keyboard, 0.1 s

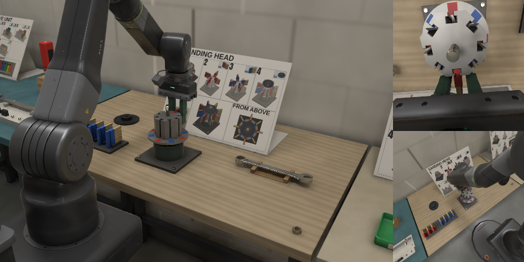R -54 490 1148, 0 100 -1, -85 0 53, 23. Base. Camera 603, 0 42 91, 100 -1 0

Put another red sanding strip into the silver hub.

> r10 w1
